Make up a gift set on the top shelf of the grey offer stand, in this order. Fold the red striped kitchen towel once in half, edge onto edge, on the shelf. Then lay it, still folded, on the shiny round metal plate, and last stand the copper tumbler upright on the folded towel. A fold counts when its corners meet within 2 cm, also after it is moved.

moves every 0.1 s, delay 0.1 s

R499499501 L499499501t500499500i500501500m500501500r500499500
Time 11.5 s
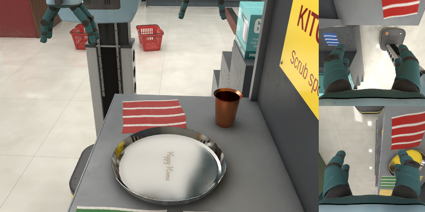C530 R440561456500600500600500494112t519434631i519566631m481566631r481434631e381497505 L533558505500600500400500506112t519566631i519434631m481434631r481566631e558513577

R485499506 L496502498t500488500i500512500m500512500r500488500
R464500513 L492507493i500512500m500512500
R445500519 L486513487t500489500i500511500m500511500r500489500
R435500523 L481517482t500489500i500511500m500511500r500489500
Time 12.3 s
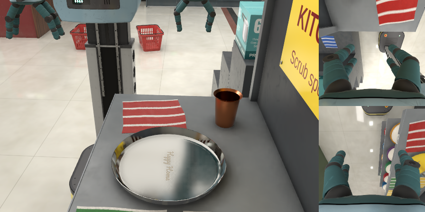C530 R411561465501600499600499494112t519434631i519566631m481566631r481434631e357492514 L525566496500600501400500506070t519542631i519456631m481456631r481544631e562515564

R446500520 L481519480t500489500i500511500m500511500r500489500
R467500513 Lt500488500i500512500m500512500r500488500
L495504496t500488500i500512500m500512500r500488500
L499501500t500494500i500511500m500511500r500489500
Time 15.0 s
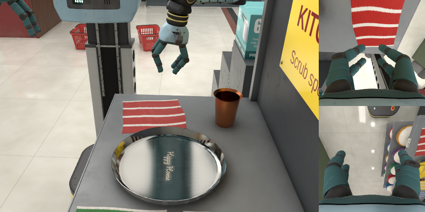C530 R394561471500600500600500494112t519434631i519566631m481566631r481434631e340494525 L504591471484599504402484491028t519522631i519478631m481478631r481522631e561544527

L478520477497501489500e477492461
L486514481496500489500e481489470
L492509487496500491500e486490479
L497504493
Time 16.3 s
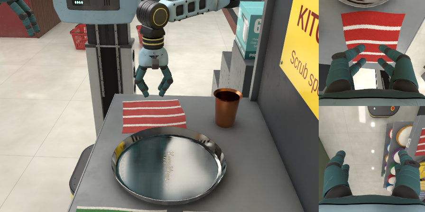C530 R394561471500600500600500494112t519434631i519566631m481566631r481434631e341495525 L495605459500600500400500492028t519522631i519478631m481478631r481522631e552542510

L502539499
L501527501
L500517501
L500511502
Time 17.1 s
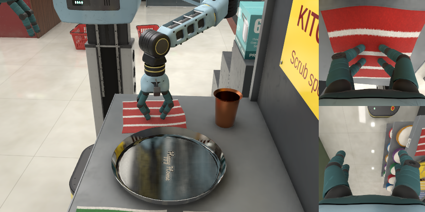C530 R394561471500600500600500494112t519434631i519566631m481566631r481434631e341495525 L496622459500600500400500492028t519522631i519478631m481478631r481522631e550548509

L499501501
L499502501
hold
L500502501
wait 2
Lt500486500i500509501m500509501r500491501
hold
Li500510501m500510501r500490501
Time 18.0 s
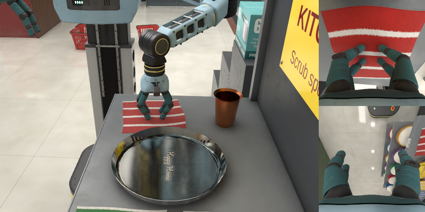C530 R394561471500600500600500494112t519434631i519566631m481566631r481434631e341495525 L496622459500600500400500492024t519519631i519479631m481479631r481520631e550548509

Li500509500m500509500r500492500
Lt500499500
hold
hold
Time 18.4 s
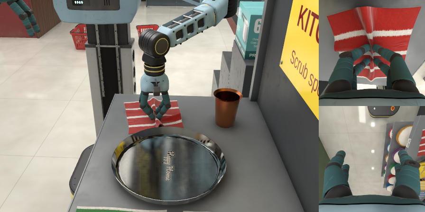C530 R394561471500600500600500494112t519434631i519566631m481566631r481434631e341495525 L496622459500600500400500492002t519508631i519491632m481489632r481511632e550548509

Li500501499m500503499
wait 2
L500499501t500513500i500488500m500491499r500509499
L500496501t500528499i500473499m500476498r500524498
L500494501t500528499i500472499m500468497r500532497
Lt500516499i500482499m500480498r500521498
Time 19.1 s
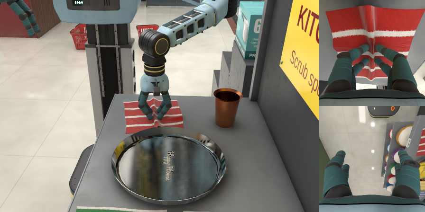C530 R394561471500600500600500494112t519434631i519566631m481566631r481434631e341495525 L496622459500600500400500492023t519521632i519481632m481481631r481519631e550548509

Lt500505500m500493500r500508500
Li500498500m500501501r500499501
hold
hold
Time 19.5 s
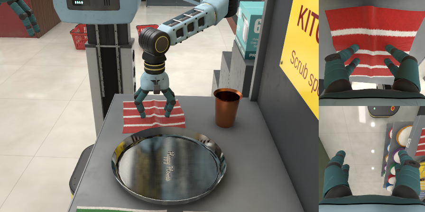C530 R394561471500600500600500494112t519434631i519566631m481566631r481434631e341495525 L496621459500600500400500492057t519537631i519464631m481463631r481537631e550547510

hold
hold
hold
hold
hold
L500500501
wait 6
L499501501500499500500
L499503501500498500500
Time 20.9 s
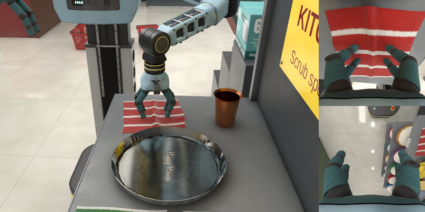C530 R394561471500600500600500494112t519434631i519566631m481566631r481434631e341495525 L496621459500600500400500492057t519536631i519464631m481464631r481536631e550547510

L499505502500498500500
L500505502
hold
L500501501
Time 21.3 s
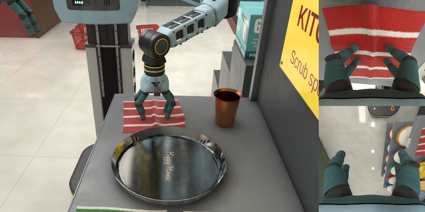C530 R394561471500600500600500494112t519434631i519566631m481566631r481434631e341495525 L496622459500600500400500490057t519536631i519464631m481464631r481536631e550548509

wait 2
Lt500495500i500505500m500505500r500495500
hold
L500500501t500495500i500505500m500505500r500495500
Lt500495500i500505500m500505500r500495500
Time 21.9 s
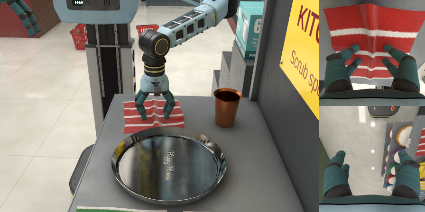C530 R394561471500600500600500494112t519434631i519566631m481566631r481434631e341495525 L496622459500600500401500490050t519533631i519467631m481467631r481533631e550548509

Lt500495500i500505500m500505500r500495500
Lt500495500i500505500m500505500r500495500
Lt500495500i500505500m500505500r500495500
Lt500495500i500505500m500505500r500495500
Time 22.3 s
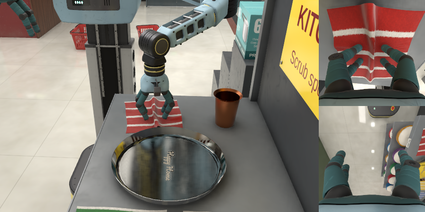C530 R394561471500600500600500494112t519434631i519566631m481566631r481434631e341495525 L496622459500600500401500490039t519527631i519472631m481471631r481528631e550548509

Lt500495500i500505500m500505500r500495500
Lt500495500i500505500m500505500r500495500
Lt500495500i500505500m500505500r500495500
Lt500495500i500505500m500505500r500495500
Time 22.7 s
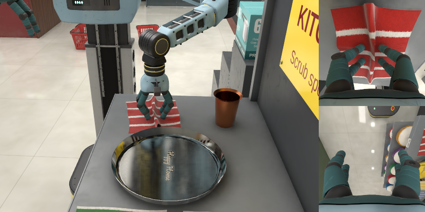C530 R394561471500600500600500494112t519434631i519566631m481566631r481434631e341495525 L496622459500600500401500490028t519521631i519478631m481477631r481523631e550548509

Lt500495500i500505500m500505500r500495500
Lt500495500i500504500m500505500r500495500
Lt500495500i500504500m500505500r500495500
Lt500495500i500504500m500504500r500495500
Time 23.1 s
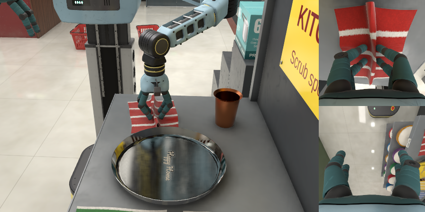C530 R394561471500600500600500494112t519434631i519566631m481566631r481434631e341495525 L496622459500600500401500490016t519515631i519483631m481482631r481517631e550548509

Lt500495500i500504500m500504500r500495500
Lt500495500i500504500m500504500r500496500
Lt500495500i500504500m500504500r500496500
Lt500495500i500504500m500504500r500496500
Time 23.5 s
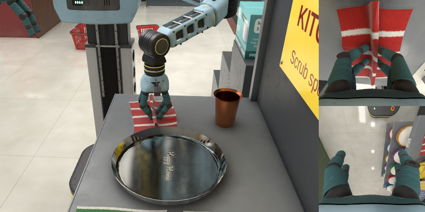C530 R394561471500600500600500494112t519434631i519566631m481566631r481434631e341495525 L496622459500600500401500490005t519509631i519487631m481487631r481512631e550548509

Lt500495500i500504500m500504500r500496500
Lt500495500i500504500m500504500r500496500
Lt500495500i500505500m500504500r500496500
Lt500499499i500501499m500505500r500495500
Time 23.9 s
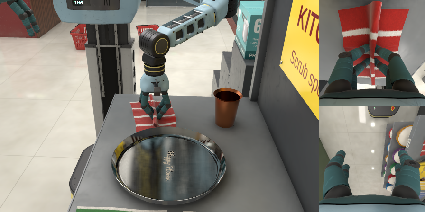C530 R394561471500600500600500494112t519434631i519566631m481566631r481434631e341495525 L496622459500600500400500490000t519505632i519489632m481491631r481508631e550548509

Li500501499r500495500
Lm500506499r500494499
Lt500492496i500512495m500512494r500488494
Lt500480489i500530483m500530481r500471481
Lt500470479i500543466m500543464r500458463
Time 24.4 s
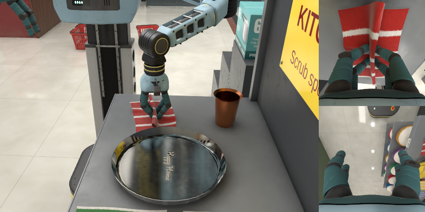C530 R394561471500600500600500494112t519434631i519566631m481566631r481434631e341495525 L496622459500600500401500490000t519505631i519489631m481491632r481507632e550548509

Lt500467475i500545460m500545458r500455457
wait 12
L500501501
L500500501
hold
L500499501
hold
L500498501
hold
hold
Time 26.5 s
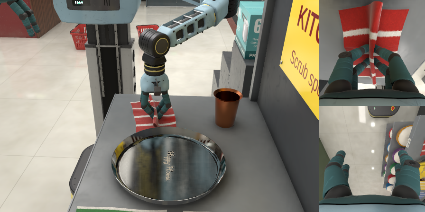C530 R394561471500600500600500494112t519434631i519566631m481566631r481434631e341495525 L496622459500600500401500490000t519504631i519490631m481491632r481507632e550548509

hold
hold
L500490501
L500482501
L499476501
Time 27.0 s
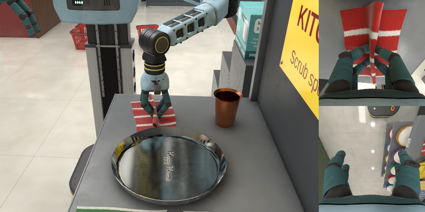C530 R394561471500600500600500494112t519434631i519566631m481566631r481434631e341495525 L496620459500600500401500490000t519504631i519490631m481491632r481507632e550547510

L499475501
L499475501
L500477501
L500484501
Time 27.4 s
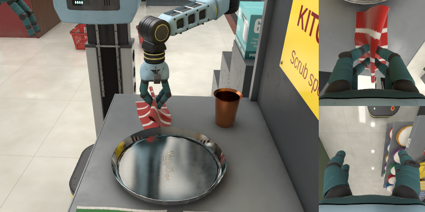C530 R394561471500600500600500494112t519434631i519566631m481566631r481434631e341495525 L496612459500600500400500490000t519504631i519490631m481491632r481507632e551545510

L500491501
hold
hold
hold
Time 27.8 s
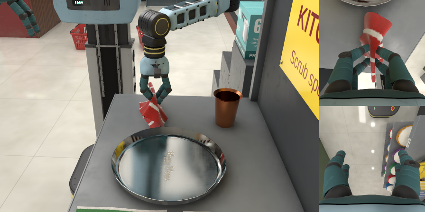C530 R394561471500600500600500494112t519434631i519566631m481566631r481434631e341495525 L496609459500600500401500490000t519504631i519490631m481491632r481507632e552544511

hold
hold
L500500501
hold
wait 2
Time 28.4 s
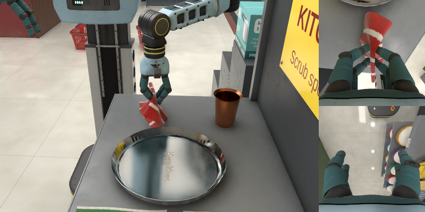C530 R394561471500600500600500494112t519434631i519566631m481566631r481434631e341495525 L496609459500600500401500490000t519504631i519490631m481491632r481507632e552544511

L500496501500500499500
L499491501500500498500e497493496
L498488500500500497500e496494495
L498488501500500497500e496495495
R499500501 L498492501e497497496
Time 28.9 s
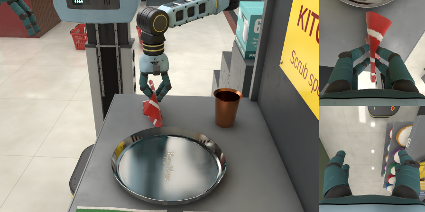C530 R394561471500600500600500494112t519434631i519566631m481566631r481434631e341494525 L496606459502600500401502490000t519504631i519490631m481491632r481507632e551542510

hold
hold
hold
L500499501
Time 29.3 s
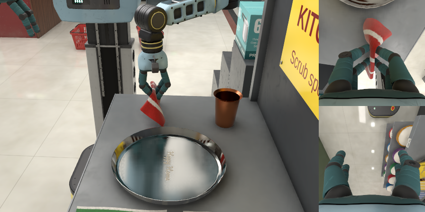C530 R394561471500600500600500494112t519434631i519566631m481566631r481434631e341494525 L495605459503600500401503490000t519504631i519490631m481491632r481507632e551542509

hold
hold
hold
hold
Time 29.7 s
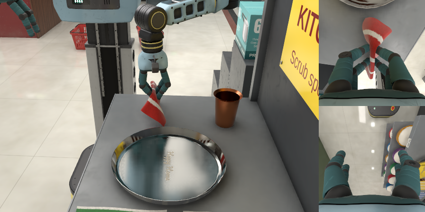C530 R394561471500600500600500494112t519434631i519566631m481566631r481434631e341494525 L496605459503600500401503490000t519504631i519490631m481491632r481507632e551541509

hold
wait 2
L498498500508500497500
L497498499515501495500
L496497498521501493500
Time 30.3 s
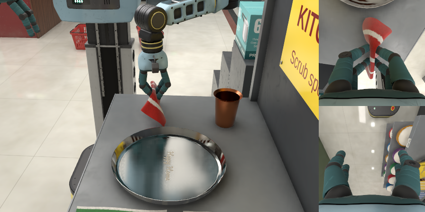C530 R394561471500600500600500494112t519434631i519566631m481566631r481434631e341494525 L496605459504600502401504490000t519504631i519490631m481491632r481507632e550541508

L496498499522501493500
L496498500516501495500
hold
hold
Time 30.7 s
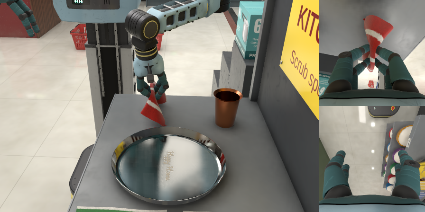C530 R394561471500600500600500494112t519434631i519566631m481566631r481434631e341494525 L495604458511596525401513493000t519504631i519490631m481491632r481507632e541542500

hold
hold
hold
hold
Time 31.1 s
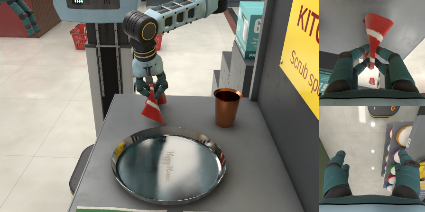C530 R394561471500600500600500494112t519434631i519566631m481566631r481434631e341494525 L494604459512595527401514494000t519504631i519490631m481491632r481507632e540542499

hold
hold
hold
hold
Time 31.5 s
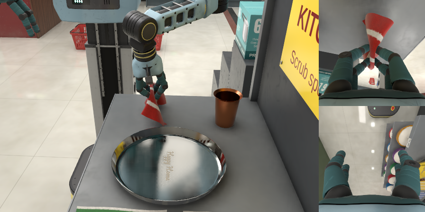C530 R394561471500600500600500494112t519434631i519566631m481566631r481434631e341494525 L494604458512595527401514494000t519504631i519490631m481491632r481507632e540542499

hold
hold
hold
L492501501494500497500
L484503500489501494500
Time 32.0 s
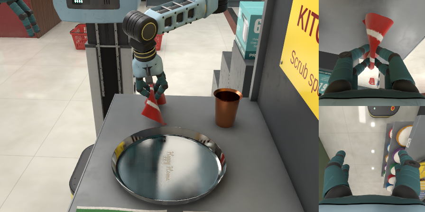C530 R394561471500600500600500494112t519434631i519566631m481566631r481434631e341494525 L494604458512595527401514494000t519504631i519490631m481491632r481507632e540542499

L477505499487501492500
L475505499489501493500
L474506499492501493500
L477506499494501494500
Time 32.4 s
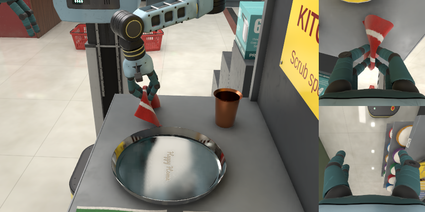C530 R394561471500600500600500494112t519434631i519566631m481566631r481434631e341494525 L488606458520597515402521493000t519504631i519490631m481491632r481507632e537542497

L484504499
hold
L497500501499500500500
hold
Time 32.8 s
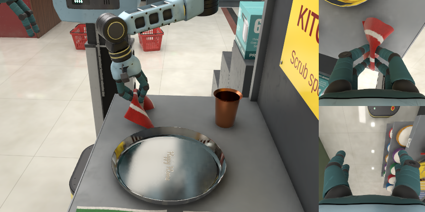C530 R394561471500600500600500494112t519434631i519566631m481566631r481434631e341494525 L482607457525596510404526492000t519504631i519489631m481491632r481507632e532543493

hold
hold
hold
hold
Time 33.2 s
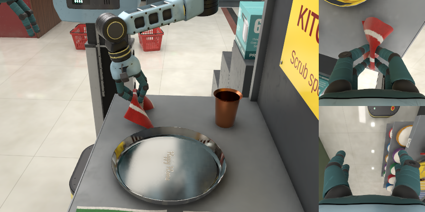C530 R394561471500600500600500494112t519434631i519566631m481566631r481434631e341494525 L482607457525596510404525492000t519504631i519489631m481491632r481507632e532543493

L495501501498500498500
L489503500497500496500
L484505500496500495500
L483506499496500495500
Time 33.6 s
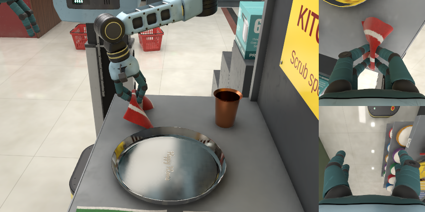C530 R394561471500600500600500494112t519434631i519566631m481566631r481434631e341494525 L481608457526596508404527492000t519504631i519489631m481491632r481507632e530543493

L484507499496500495500
L485508500496500494500
L487509500496500494500
L488509500496500494500
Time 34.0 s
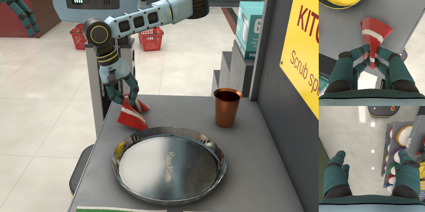C530 R394561471500600500600500494112t519434631i519566631m481566631r481434631e341494525 L475610456533594505406533490000t519504631i519489631m481491632r481507632e523544490

L492506500
hold
hold
hold
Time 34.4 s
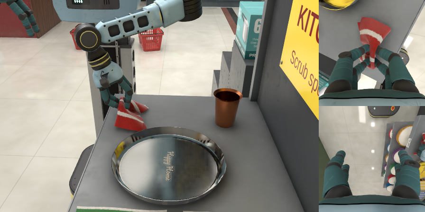C530 R394561471500600500600500494112t519434631i519566631m481566631r481434631e341494525 L472613456538593502408538489000t519504631i519489631m481491632r481507632e519545488

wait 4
L501500501
hold
hold
hold
L498503501501500498500
L495506501501500495500
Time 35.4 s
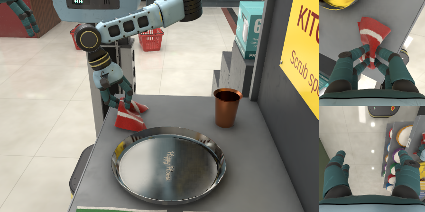C530 R394561471500600500600500494112t519434631i519566631m481566631r481434631e341494525 L472613456537593501408537489000t519504631i519489631m481491632r481507632e519545488

L493509500502500494500
L491510500502500494500
L492511500502500494500
L494511500502500494500
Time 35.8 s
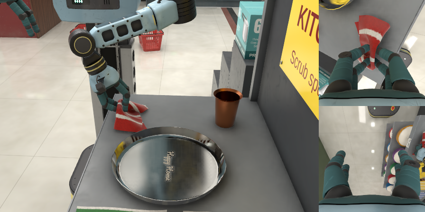C530 R394561471500600500600500494112t519434631i519566631m481566631r481434631e341494525 L470616456543590503410543490000t519504631i519489631m481491632r481507632e513547487

L495510500502500495500
L496509500501500496500
L497506501
hold
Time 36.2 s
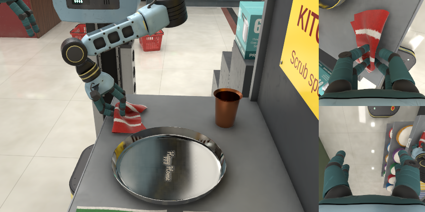C530 R394561471500600500600500494112t519434631i519566631m481566631r481434631e341494525 L468619455548587506413549491000t519504631i519489631m481491632r481507632e507549486

L500501501500500499500
hold
hold
hold
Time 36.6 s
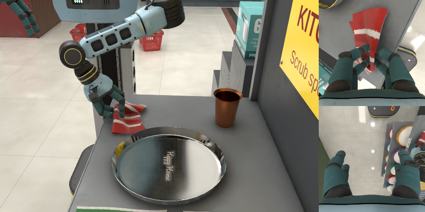C530 R394561471500600500600500494112t519434631i519566631m481566631r481434631e341494525 L468620455550587506414550491000t519504631i519489631m481491632r481506632e505550486

L504499503
L507500504
L510500505
L511500506
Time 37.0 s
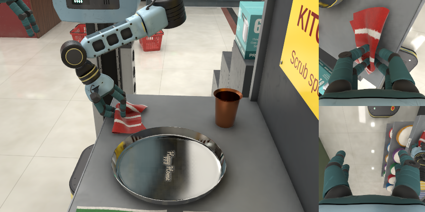C530 R394561471500600500600500494112t519434631i519566631m481566631r481434631e341494525 L469620456550586506414550491000t519504631i519489631m481491632r481506632e506549486

L511500506
L510500506
L507500504
hold
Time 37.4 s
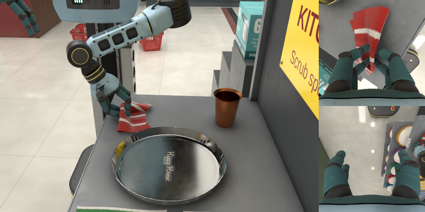C530 R394561471500600500600500494112t519434631i519566631m481566631r481434631e341494525 L473620458550587506414550491000t519504631i519489631m481491632r481506632e510549487

hold
L501499501
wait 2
Lt500472480i500542466m500541464r500460464
L500498501t500492492i500522486m500521485r500480485
L500497501t500517500i500492499m500490498r500512498
L500496501t500525501i500480500m500478500r500524500
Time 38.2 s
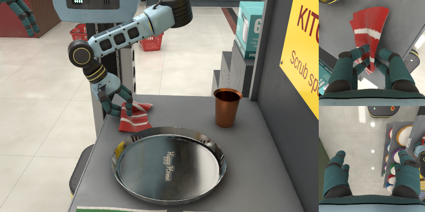C530 R394561471500600500600500494112t519434631i519566631m481566631r481434631e341494525 L473620458550586506414550491000t519505630i519490631m481491631r481507631e511549487

L501496501t500527502i500474502m500474501r500527501
L500495501t500515501i500483501m500482501r500518501
L493489500t500506500i500493500m500493500r500507500
L487483499500499500500i500499500m500499500e487488496
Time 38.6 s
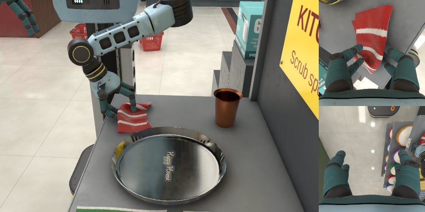C530 R394561471500600500600500494112t519434631i519566631m481566631r481434631e341494525 L473619458550586506414550491043t519530631i519470631m481470631r481530631e511548487

L485478499498494502500m500501500e487481495
L488477499496487503500t500499500
L496479500493476506500
L504483501490468508500
